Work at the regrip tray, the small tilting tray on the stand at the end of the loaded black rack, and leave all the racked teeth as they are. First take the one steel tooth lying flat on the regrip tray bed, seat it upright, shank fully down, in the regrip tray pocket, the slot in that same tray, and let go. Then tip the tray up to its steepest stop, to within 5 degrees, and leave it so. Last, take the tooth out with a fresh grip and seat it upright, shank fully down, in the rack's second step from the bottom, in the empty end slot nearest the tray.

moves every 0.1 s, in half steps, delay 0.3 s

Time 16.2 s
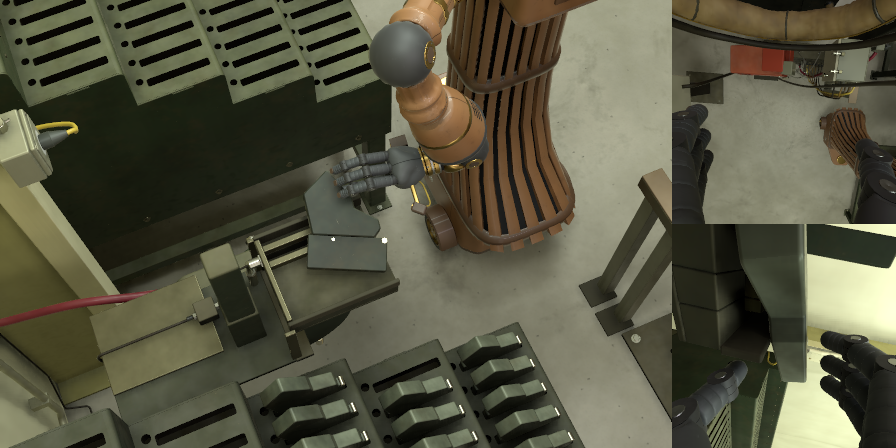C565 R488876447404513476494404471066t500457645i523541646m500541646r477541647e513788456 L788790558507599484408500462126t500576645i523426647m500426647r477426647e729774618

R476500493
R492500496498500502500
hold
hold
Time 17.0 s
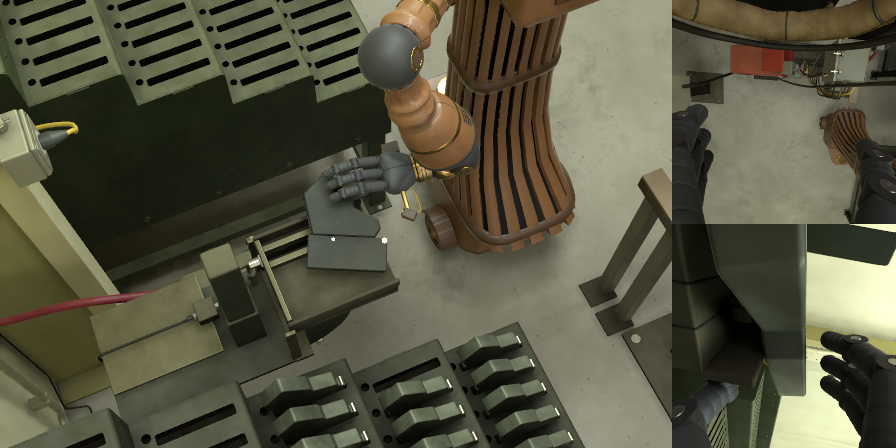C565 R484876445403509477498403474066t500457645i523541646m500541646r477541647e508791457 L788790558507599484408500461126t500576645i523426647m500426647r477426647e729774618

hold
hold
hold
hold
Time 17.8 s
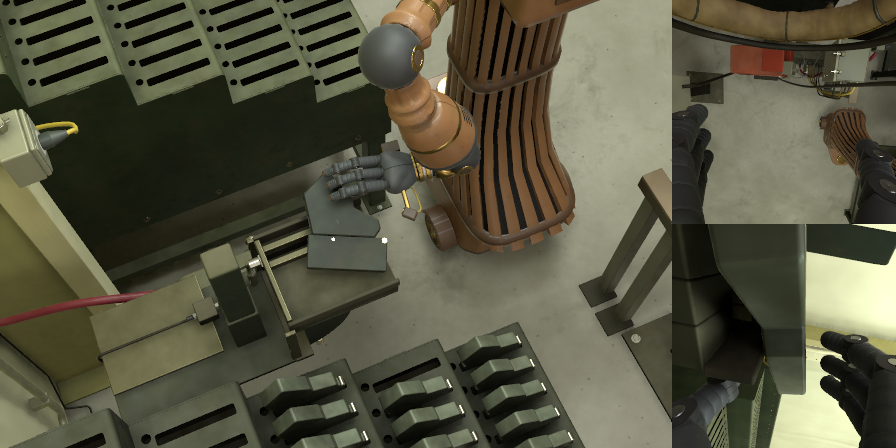C565 R484876445403509477498403474066t500457645i523541646m500541646r477541647e508791457 L788790558507599484408500461126t500576645i523426647m500426647r477426647e729774618

Rt500565480i500475504m500475504r500475504
Rt500551478
Rt500553472i500477498m500478498r500477498
Rt500552470i500476498r500471497
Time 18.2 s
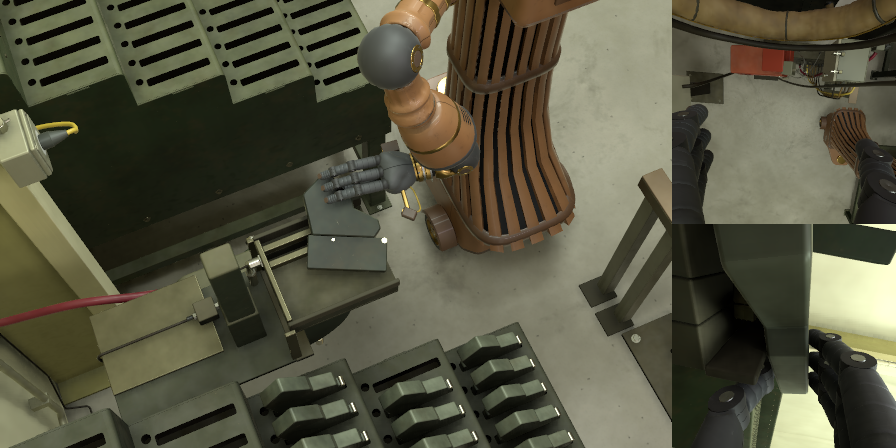C565 R484876446403509477497404474023t500488652i523529655m500529655r477529655e508791457 L788790558507599484408500461126t500576645i523426647m500426647r477426647e729774618

Rt500553468i500471496m500469496r500467496
R504484500506504504500t500557462i500467496m500466496r500463495
R510468495521510513500t500558461i500464495m500462494r500460494
R515452489533512514500t500559459i500461494m500460493r500458493
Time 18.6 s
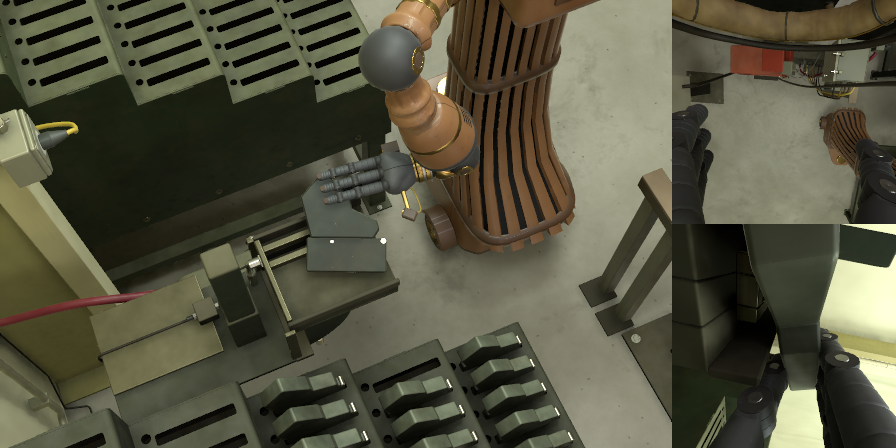C565 R484876445403509476498404473022t500496653i523535658m500535658r477536658e509791457 L788790558507599484408500461126t500576645i523426647m500426647r477426647e729774618

R517442481540512506500i500458492m500457492r500456491
R513440475542510499500t500561457i500456491m500455491r500453490
R504444470542506499500t500561457i500453490m500452489r500451489
R498448464542504499500t500562455i500451488m500450488r500449487
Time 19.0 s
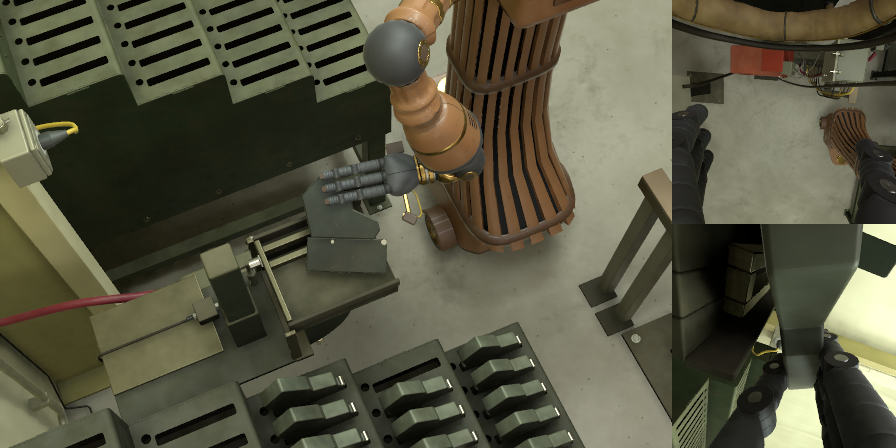C565 R485871444402509484500411455021t500495653i523534658m500534658r477534658e511787457 L787790557507599484408500461126t500576645i523426647m500426647r477426647e729774618

R494450460544500499500i500449487m500448487r500446486
R489456459544498497500t500563453i500446485m500445485r500444484
R485462457544496497500i500444484m500443483r500442482
R481468453544494495500t500565451i500442482m500441482r500440480
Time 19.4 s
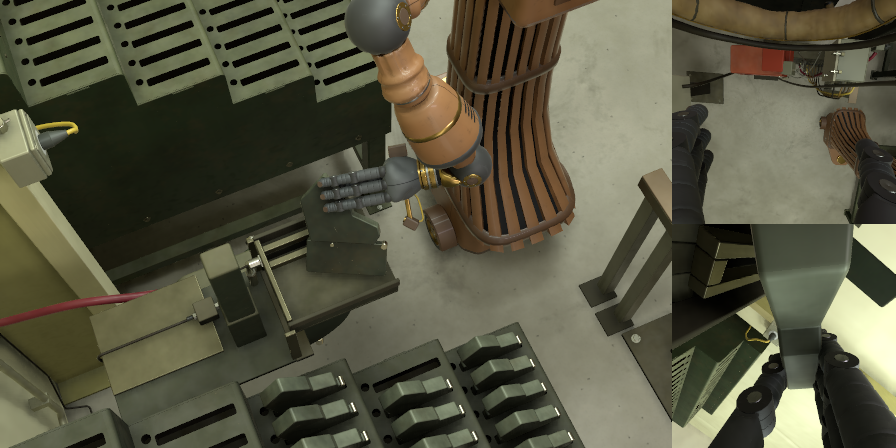C565 R485861437402519493492430429021t500495653i523533658m500533658r477533658e504778464 L788790558507599484408500461126t500576645i523426647m500426647r477426647e729774618

R479474451544494493500t500564452i500440481m500439480r500438479
R477480447544492493500t500566449i500439479m500438479r500437477
R477488443546492493500t500566450i500438479m500438478r500436477
R476496441546492493500t500567449i500438478m500438478
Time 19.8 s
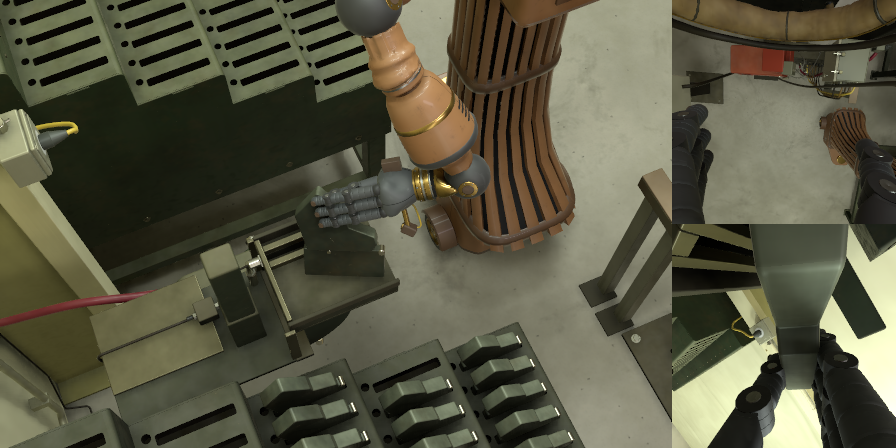C565 R483854429403524495493453412020t500494653i523532658m500532658r477532658e500774469 L789790558507599484408500461126t500576645i523426647m500426647r477426647e729774618

R476502439546490493500m500437477
R479508453538492494500t500567447i500438477
R483512477t500566449
Rt500567446
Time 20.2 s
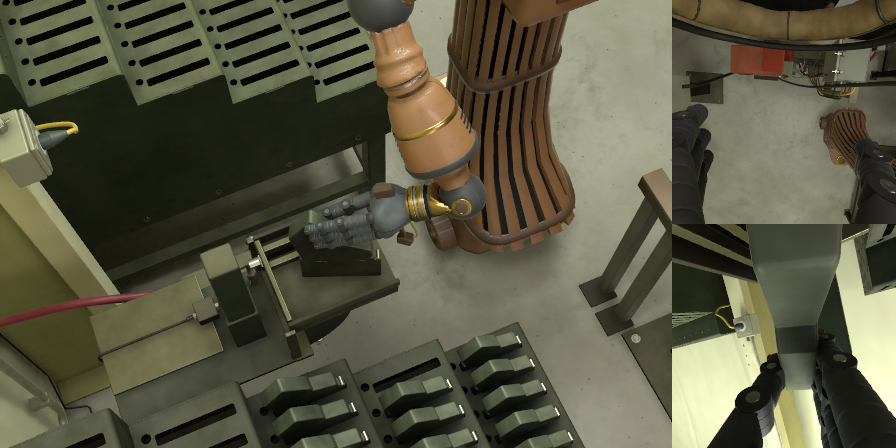C565 R480850416404528498499487401020t500493654i523531658m500531658r477532658e504771468 L789791558506599484408500461126t500576645i523426647m500426647r477426647e729774618

Rt500567448
Rt500568447
Rt500567448
Rt500538483i500484498m500484498r500483498
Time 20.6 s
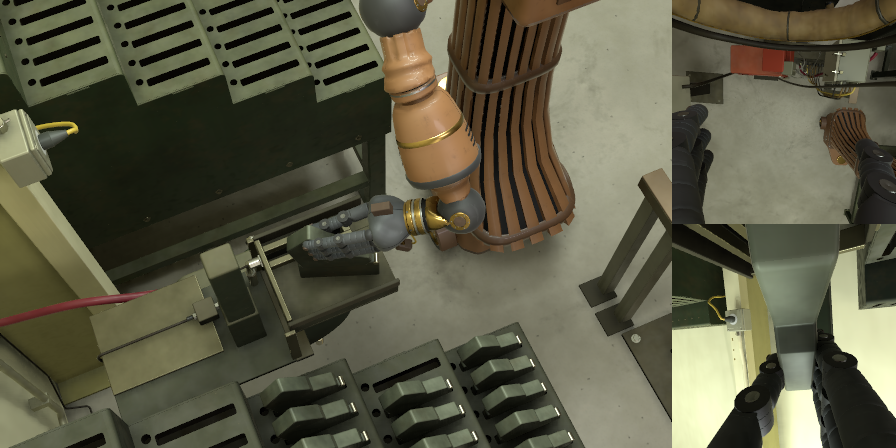C565 R480849412404529499501499400020t500492654i523530658m500531658r477531658e508771465 L789791558506599484408500461126t500576645i523426647m500426647r477426647e729774618

Rt500514496i500500499m500500499r500500499
Rt500480502i500520497m500521497r500521497
R486512497t500446498i500532493m500531493r500530493
Rt500435493i500533491m500532491r500532491
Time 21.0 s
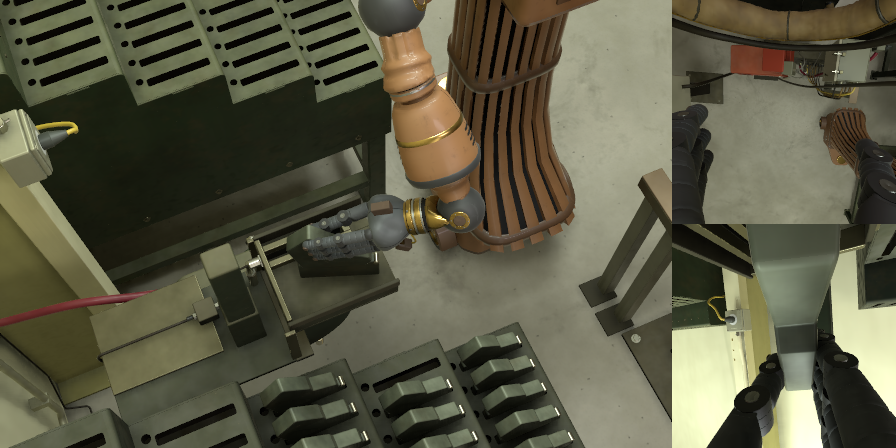C565 R480849412404529498501499400022t500493654i523532658m500533658r477533658e508771466 L789791558506599484408500461126t500576645i523426647m500426647r477426647e729774618

hold
Rt500469490i500515494m500515494r500515494
hold
hold
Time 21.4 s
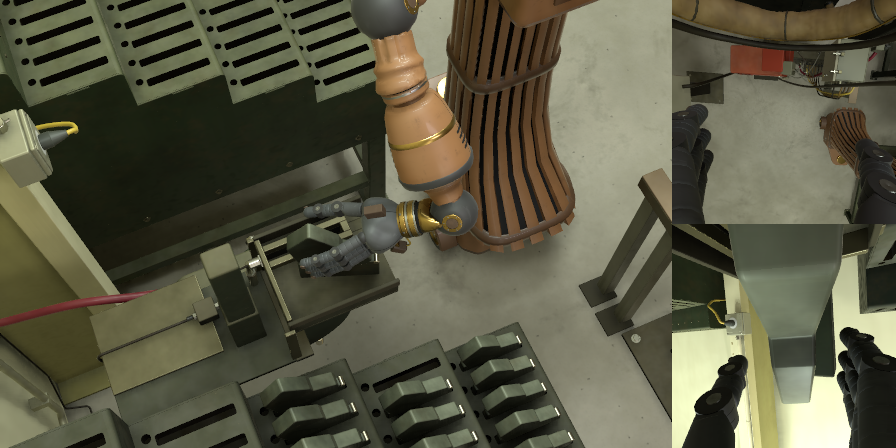C565 R477851411405531499501500400098t500446653i523563651m500563651r477563651e507772466 L787790558507599484408500461126t500576645i523426647m500426647r477426647e729774618

hold
hold
hold
hold
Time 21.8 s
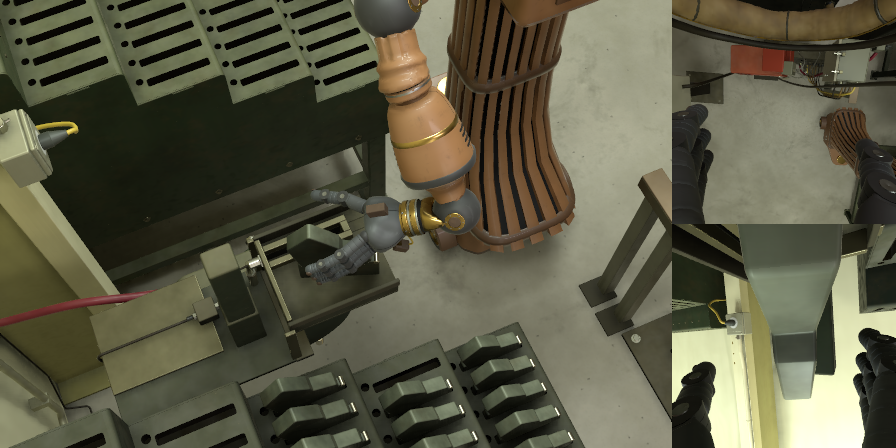C565 R478851411405531499501500400126t500426646i523573647m500573647r477573647e507772466 L789790558507599484408500461126t500576645i523426647m500426647r477426647e729774618

hold
hold
R502474498503504486500
R502446494504508472500
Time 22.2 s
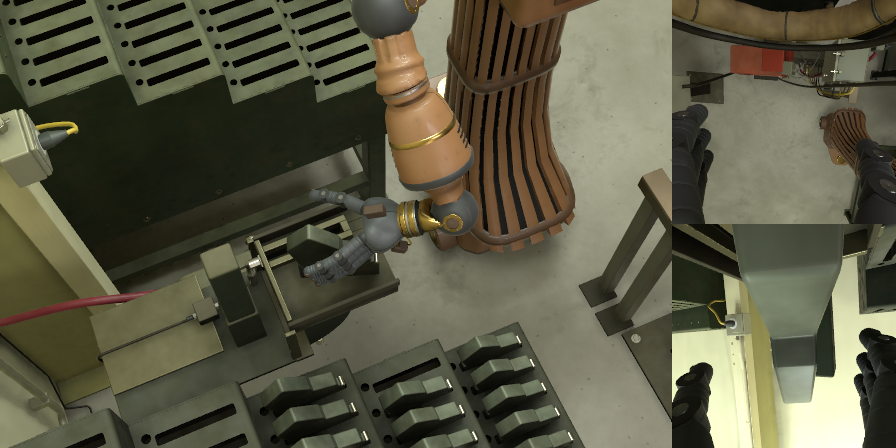C565 R478851411405531499501500400126t500425645i523574647m500574647r477574647e507772466 L788790558507599484408500461126t500576645i523426647m500426647r477426647e729774618

R502418492505508458500
R504402494505508448500
R504388496504508440500
R502382498504506436500
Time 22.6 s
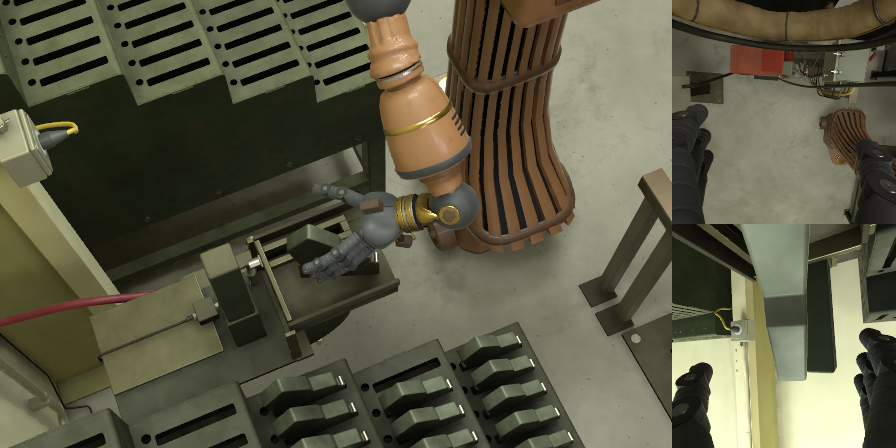C565 R479844410410544503498502400126t500424645i523574647m500574647r477574647e504768470 L788790558507599484408500461126t500576645i523426647m500426647r477426647e729774618

R500382502500502434500
R498384504498498432500
R496384506496496434500
R497386510492496434500
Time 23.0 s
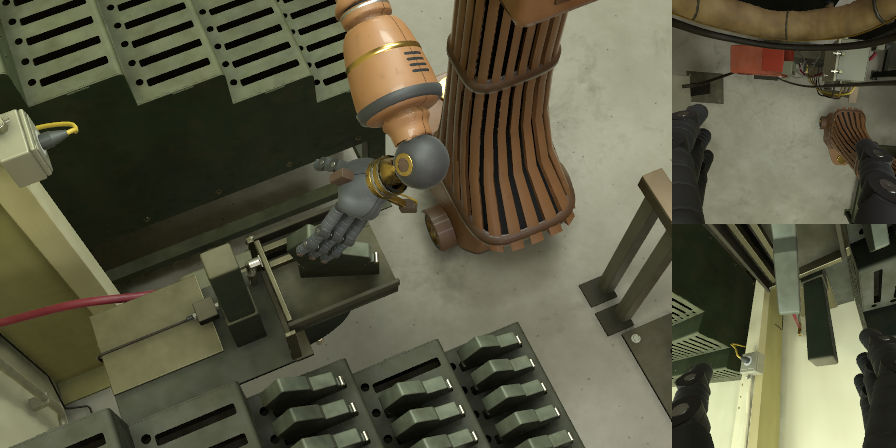C565 R480820409440579508495507400126t500424645i523574647m500574647r477574647e495759485 L788790558507599484408500461126t500576645i523426647m500426647r477426647e729774618

R497404512493494444500
R499430510493494458500
R500460506495498476500
hold
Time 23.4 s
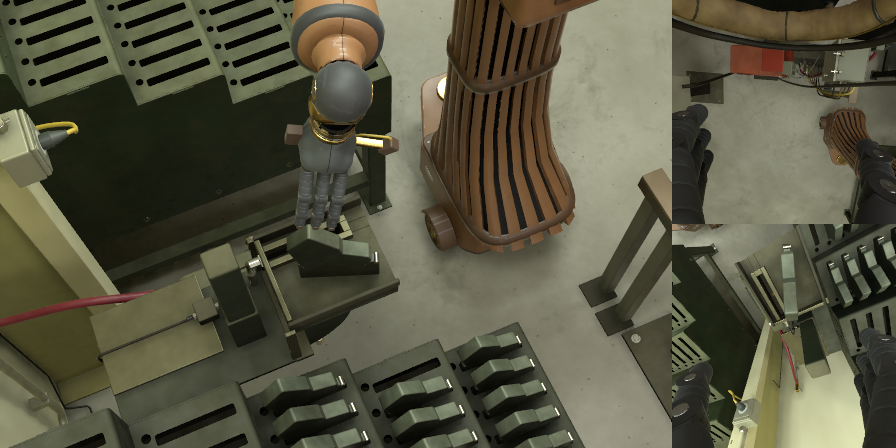C565 R481795411485599503501503400126t500424645i523574647m500574647r477574647e492755493 L788790558507599484408500461126t500576645i523426647m500426647r477426647e729774618

hold
hold
hold
hold
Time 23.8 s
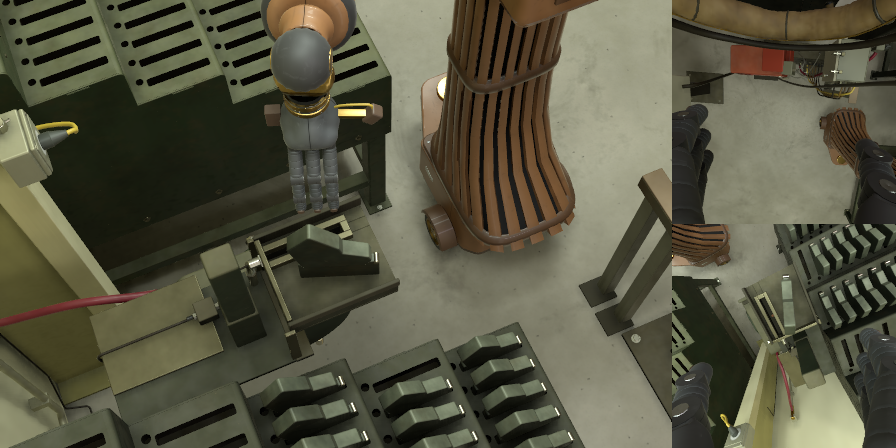C565 R481788412500600499504499400126t500424645i523574647m500574647r477574647e492755494 L788790558507599484408500461126t500576645i523426647m500426647r477426647e729774618

hold
R500504502 L500506502
R500514500e500516500 L500516500e500520502
R500526500e502528498 L500524500e498526500
R500534500e504536498 L500532500e498534500
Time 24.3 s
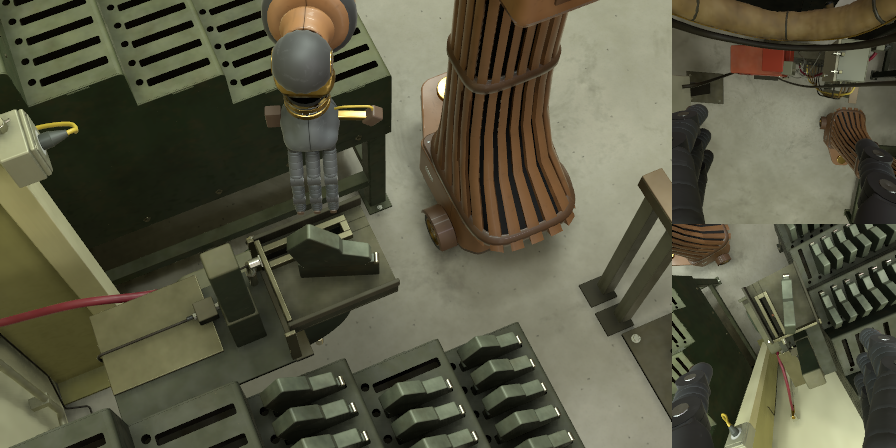C565 R481788412500600500503500400126t500424645i523574647m500574647r477574647e492755494 L788790558507599484408500461126t500576645i523426647m500426647r477426647e729774618

R500540500e500540500 L500540500e502544502
R500548500e496544502 L498550500e506556504
R500548502e496544502 L500548500e504552504
R500544502e498542500 L500544500e502546502
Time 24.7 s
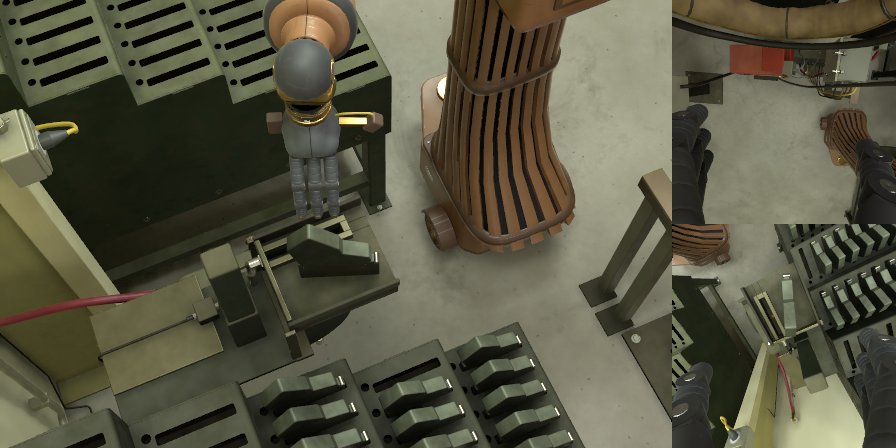C565 R481793412500600500503500400126t500424645i523574647m500574647r477574647e492760494 L788795558507599484408500461126t500576645i523426647m500426647r477426647e729780618

R500540500e500540500 L500540502e500542502
R500538500e502540498 L500536500e500538500
R500538500e502540500 L500536500e500540500
R500536500e502538500 L498536500e500540500
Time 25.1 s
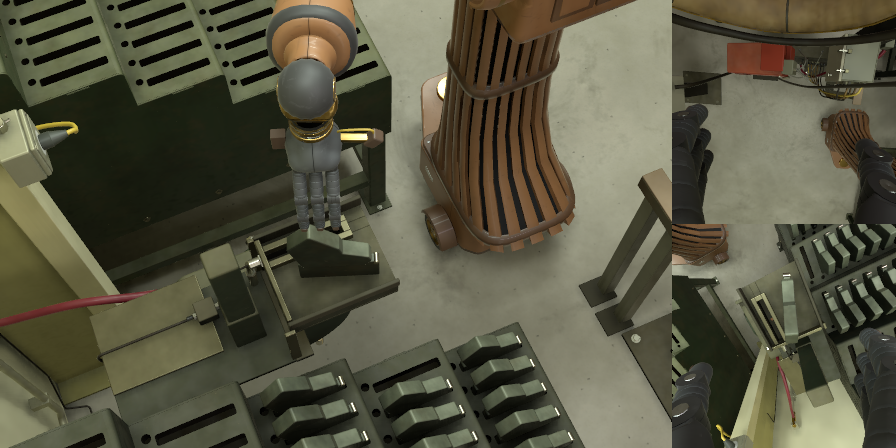C565 R481804412500600500503500400126t500424645i523574647m500574647r477574647e491770494 L788806558507599484408500461126t500576645i523426647m500426647r477426647e730791619

R500536500e502538498 L500536500e500540500
R500536502e500538500 L500536502e500538500
R500536502e500540500 L500536502e500538500
R498540500e500540500 L500540500e500542500
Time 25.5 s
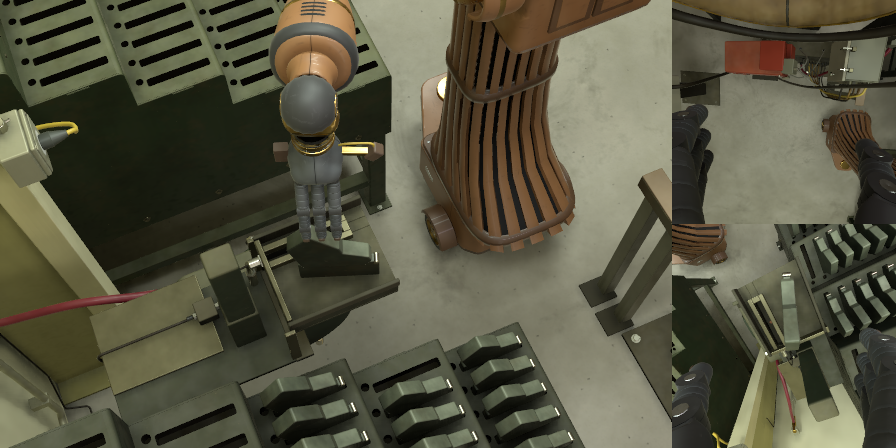C565 R481813412500600500503500400126t500424645i523574647m500574647r477574647e491778494 L788815558507599484408500461126t500576645i523426647m500426647r477426647e730799619

R498540500e500540498 L500540500e500542500
R500538500e502540498 L500538500e498538500
R500538500e502540500 L500538500e498538500
R500540502e500540500 L500540500e500542502
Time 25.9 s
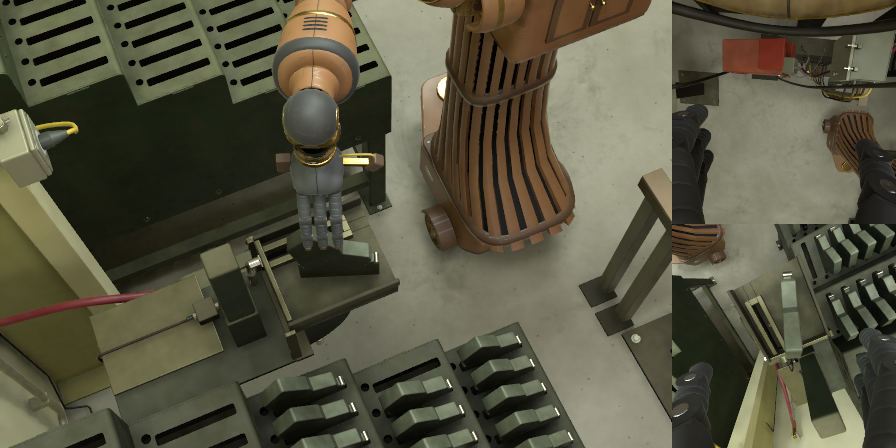C565 R481821412500600500503500400126t500424645i523574647m500574647r477574647e491787494 L788823558507599484408500461126t500576645i523426647m500426647r477426647e730808619

R500540502e500540500 L500540500e502544502
R500536500e502538498 L498536502e500538500
R500538500e502540498 L498538502e500540500
R500540500e500542500 L500540500e500542500
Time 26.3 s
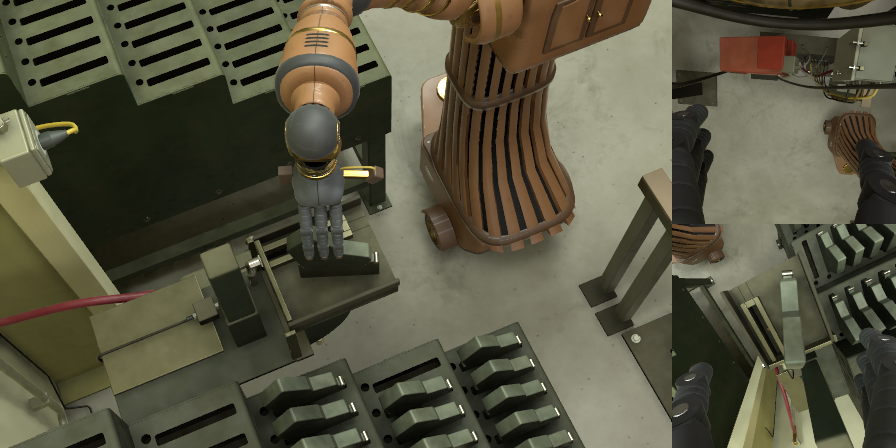C565 R481829412500600500503500400126t500424645i523574647m500574647r477574647e491795494 L788831558507599484408500461126t500576645i523426647m500426647r477426647e730817619

R500540500e500540500 L500538500e500540500
R500536500e500538500 L500536500e500538500
R500536502e500538500 L500536500e500538500
R500534502e502538500 L500534500e498536500
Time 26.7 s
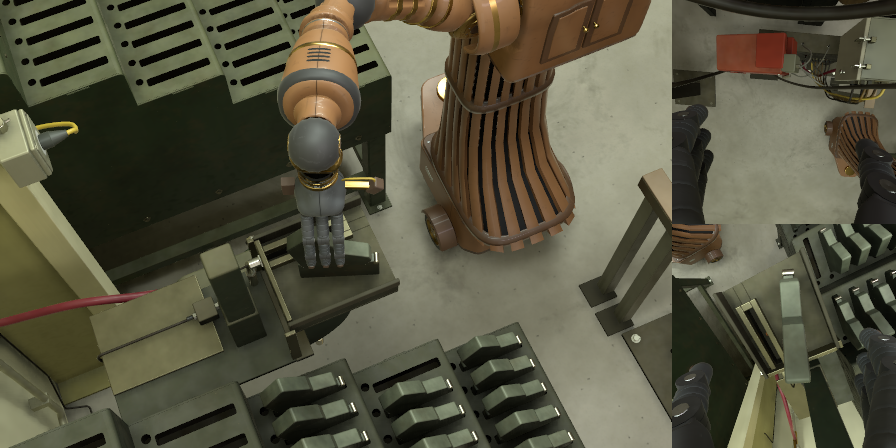C565 R481838412500600500503500400126t500424645i523574647m500574647r477574647e491804494 L788841558507599484408500461126t500576645i523426647m500426647r477426647e730826619

R498530500e506536498 L500528500e494526498
R498520500e508528496 L500520500e494518498
R500510500e504514498 L500510500e496510498
Re502504500
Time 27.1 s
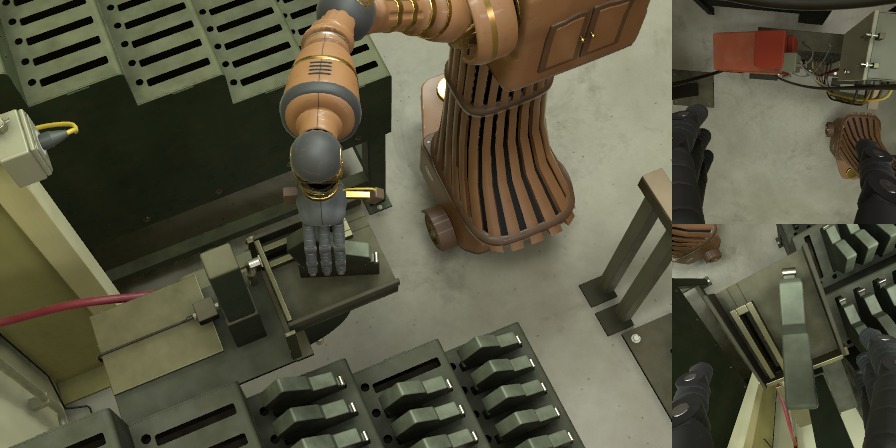C565 R481846412500600500503500400126t500424645i523574647m500574647r477574647e491812494 L788848558507599484408500461126t500576645i523426647m500426647r477426647e730833619

L500500502
hold
hold
R500504500
